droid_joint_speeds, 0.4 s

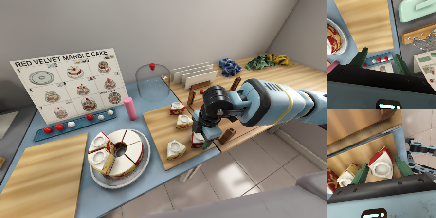R joints 115 50 -92 124 -96 87 -23, 418 -196 38, 0 0 -100, -99 -14 0, 75. L joints 124 79 -68 107 99 -114 -166, 419 459 227, 0 0 -100, 27 96 0, 75. Torso joints 357. Base. Camera 211 -12 459, 68 -10 -72, -15 -99 0

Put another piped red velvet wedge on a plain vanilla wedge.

[0.00, 0.00, 0.00, 0.00, 0.00, 0.00, 0.00, 0.51, 0.00, 0.00, 0.00, 0.00, 0.00, 0.00, 0.00, 0.32, 0.000, 0.000, 0.000, 0.000]
